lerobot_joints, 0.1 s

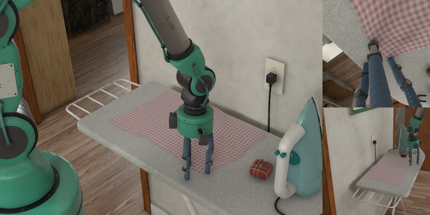R joints 22 5 39 112 -4 27 -117, 469 -189 896, -6 -1 -100, 99 14 -6, 60. Torso joints 152. Camera -362 -940 1845, 58 61 -55, 70 -71 -6
{"j1.pos": 22.2, "j2.pos": 4.9, "j3.pos": 39.5, "j4.pos": 112.0, "j5.pos": -4.0, "j6.pos": 26.7, "j7.pos": -116.8, "grip.pos": 47, "t1.pos": 152.4}

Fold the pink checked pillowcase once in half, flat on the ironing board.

{"j1.pos": 22.1, "j2.pos": 5.2, "j3.pos": 39.6, "j4.pos": 111.9, "j5.pos": -4.2, "j6.pos": 26.4, "j7.pos": -116.5, "grip.pos": 47, "t1.pos": 152.3}
